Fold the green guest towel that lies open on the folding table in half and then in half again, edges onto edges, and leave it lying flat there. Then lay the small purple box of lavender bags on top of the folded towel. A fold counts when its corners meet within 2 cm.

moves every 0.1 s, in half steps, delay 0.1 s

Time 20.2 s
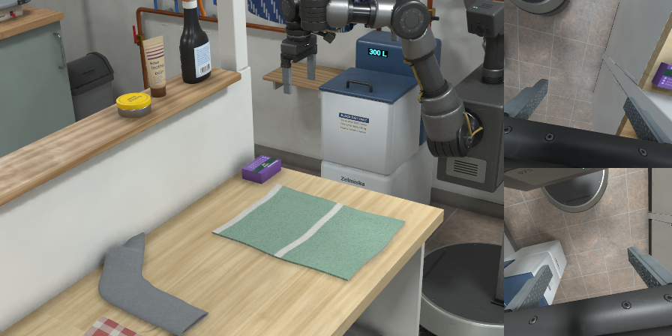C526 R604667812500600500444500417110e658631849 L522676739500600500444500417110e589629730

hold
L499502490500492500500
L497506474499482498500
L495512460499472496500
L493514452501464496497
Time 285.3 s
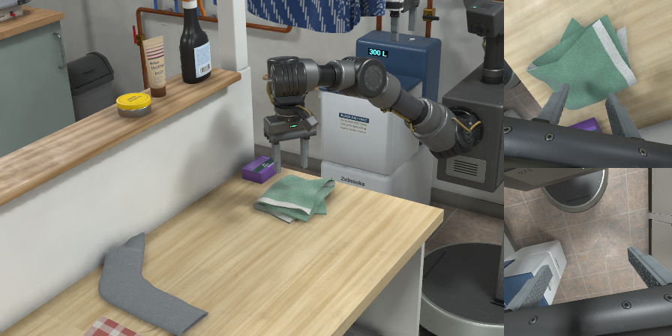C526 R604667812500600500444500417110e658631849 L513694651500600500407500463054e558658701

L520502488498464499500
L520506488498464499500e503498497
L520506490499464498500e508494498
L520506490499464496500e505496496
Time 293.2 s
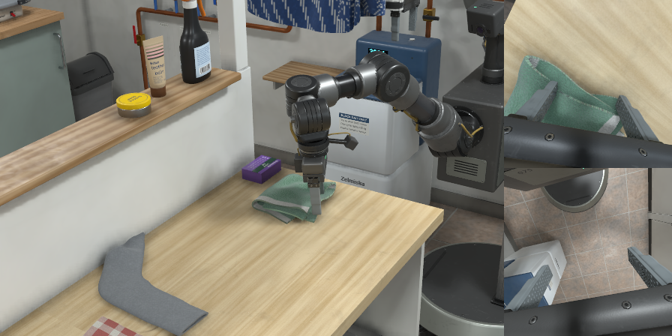C526 R604667812500600500444500417110e658631849 L527713641507600503486504401085e568655689

L500508500508500498500
hold
hold
L500506500
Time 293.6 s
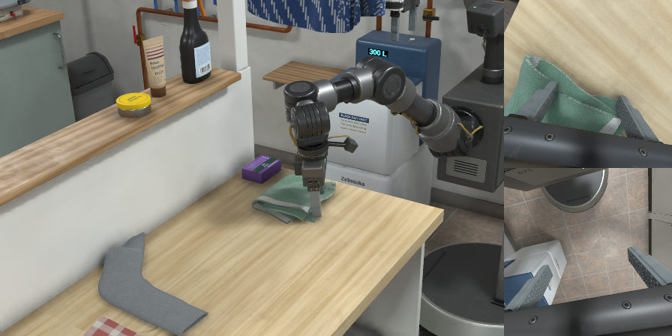C526 R604667812500600500444500417110e658631849 L527713641508599507486508401085e567656689

hold
hold
L500506500501500498500
L498506501503502497504
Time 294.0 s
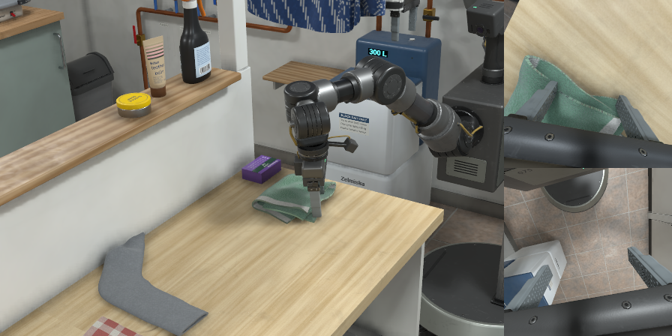C526 R604666812500600500444500417110e658631849 L527713641508599508486509401085e566656689

L497508497502504499500
L495508495500506500509
L494506493500508500500
L494508493499508498505
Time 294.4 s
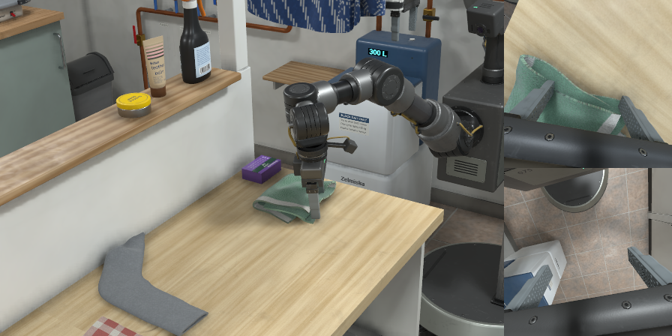C526 R604666812500600500444500417110e658631849 L526713641509599508483510402094e566657689

L494508493498508499500
L494508493498508501506
L494508493500508500500
L496508493500506500506
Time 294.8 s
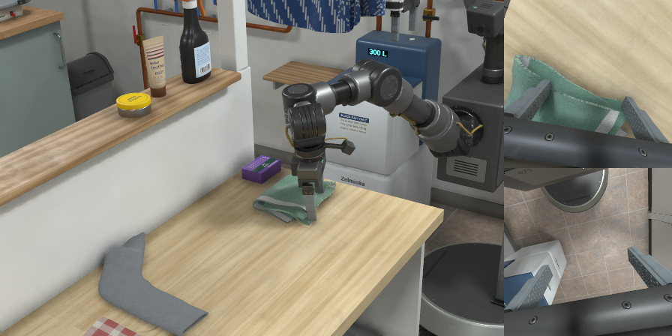C526 R604666812500600500444500417110e658631849 L525713640509599507477509403104e565658690

L494508491498506501500
L494508491498506501500
hold
hold
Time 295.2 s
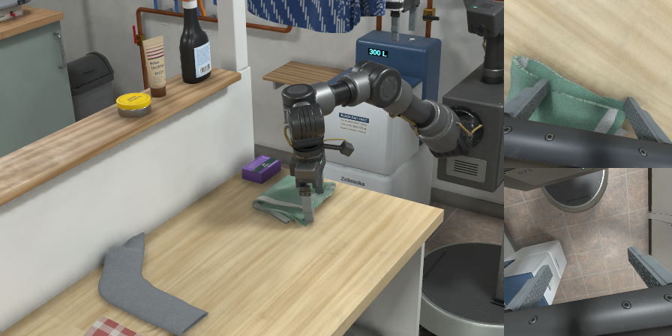C526 R604667812500600500444500417110e658631849 L525713638509599506473508404109e564659689

hold
L499484496501502498497
L495460491502504499490
L488454480500516500490
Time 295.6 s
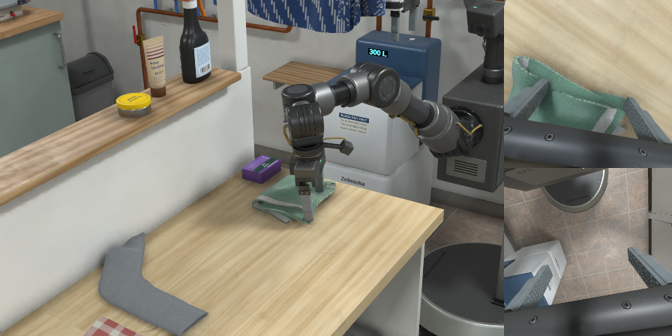C526 R603667811500600500444500417110e658631849 L524710638510599507472510404108e563659690

L486464473499528502468
L487482475499534502500
L489494482501536502473
L491500488501536502500
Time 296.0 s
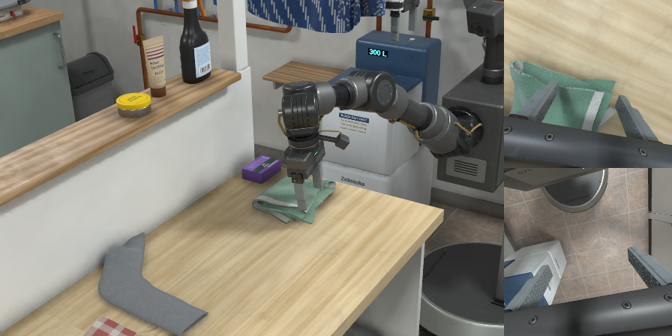C526 R604666811500600500444500417110e658631849 L522705633510599505451509413072e561663688

L492500492501536504497
L494500491499536504500
L494502491501536504496
L492500492501536504500
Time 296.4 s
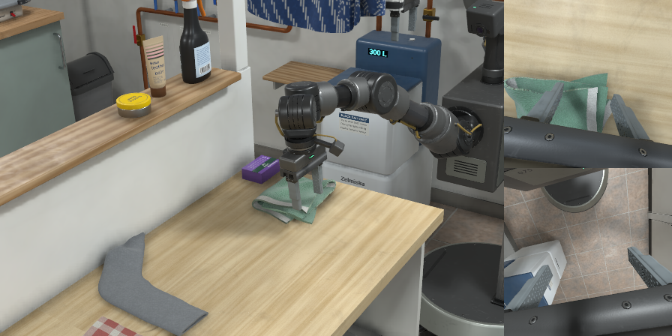C526 R604667812500600500444500417110e658631849 L520705631509600503430508429065e562663687

L492502492501536504497
L494500491499536504500
L493500489499536504496
L492500492501536504500
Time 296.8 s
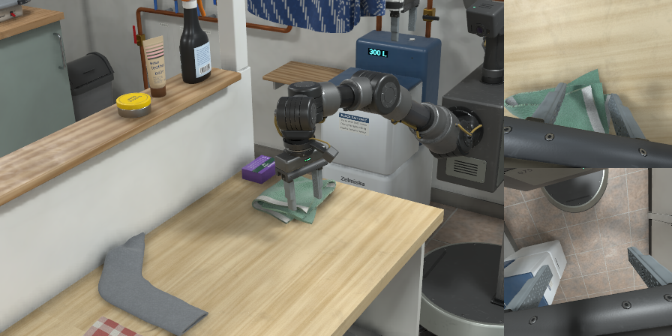C526 R604667812500600500444500417110e658631849 L518705629507600501416506447058e563662686

L492502492501534502497
L491502490501534502500
L493500489501536504496
L494502491501536504500
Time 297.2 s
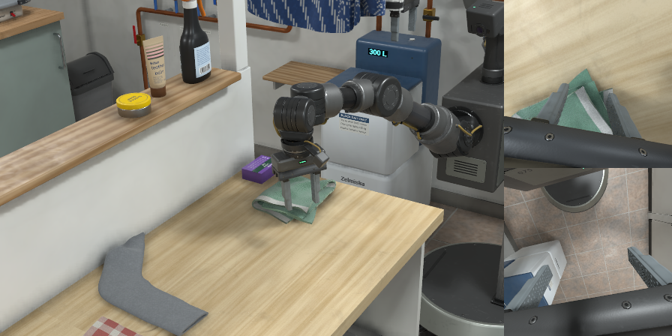C526 R603667812500600500444500417110e658631849 L516706627505600500404505473051e565663683

L494500491501536504496
L492500492501536504500
L492500492501536504497
L492502492501536504500
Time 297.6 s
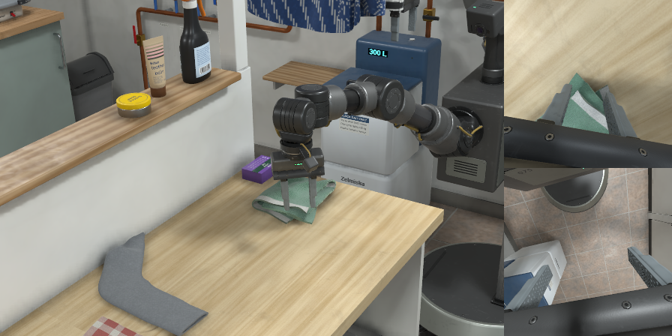C526 R604667812500600500444500417110e658631849 L515706625503600500400503496044e565664682

L494502491501534502500
L494502491501530502500
L494500493501524502500
L497500497501514502500
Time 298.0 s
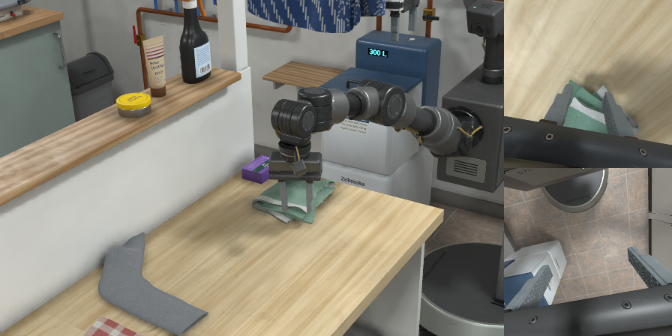C526 R604667812500600500444500417110e658631849 L514706624501600500402501519044e566666679

L500500500501506502497
hold
hold
hold
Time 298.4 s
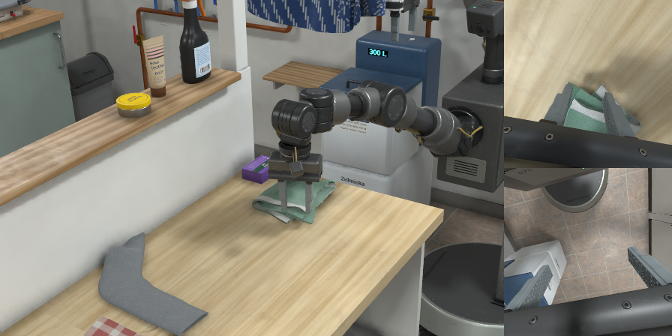C526 R604667812500600500444500417110e658631849 L513706624500600500403500523044e566667678

hold
hold
hold
hold
L500510500496490501506
